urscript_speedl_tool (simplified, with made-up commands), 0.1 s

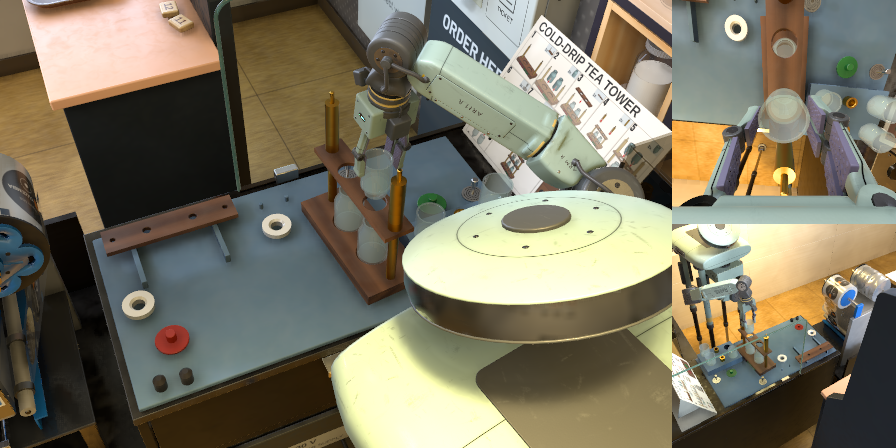R 69 838 902, -7 99 12, 88 0 48, 53. Base. Camera 1111, 0 74 67, 100 0 0

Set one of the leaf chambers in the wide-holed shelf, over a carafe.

speedl(in_tool([0.000, 0.000, 0.000, 0.00, 0.00, 0.00]), a=5)
rq_move(160)
set_base([0.000, 0.000, 0.00])
